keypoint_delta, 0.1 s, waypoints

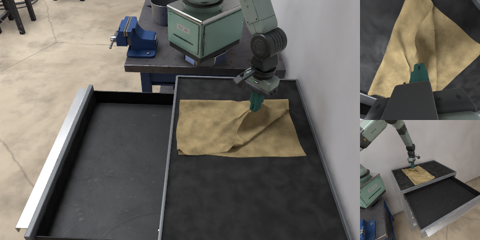R 237 675 783, 0 100 0, 68 0 -73, 2. Camera 850, 0 68 73, 100 0 0

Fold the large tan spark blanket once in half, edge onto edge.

R505495494503499499497499505
